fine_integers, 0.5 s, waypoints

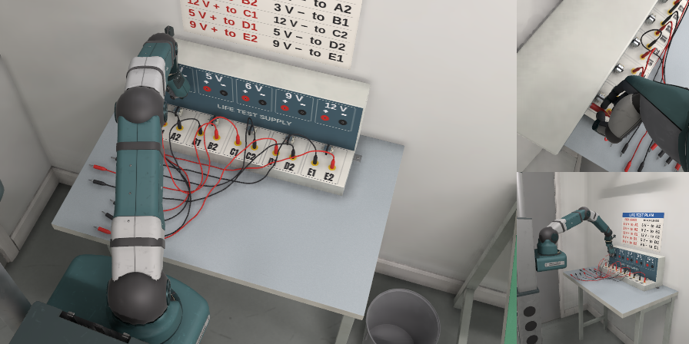R 701 284 146, 17 65 -74, 4 -75 -65, 1, tips 18 35 106, 18 58 108, 6 45 63. Base. Camera -316 -374 1517, 52 20 -83, 36 -93 0
70078,28408,14616,-24155,283,-2283,149,1789,3487,10643,1832,5757,10822,641,4515,6263,0,0,0

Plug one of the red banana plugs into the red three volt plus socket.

69001,28426,14616,-24152,280,-2246,8,1812,3743,10680,1901,5583,10751,641,4316,7466,1,-1,2
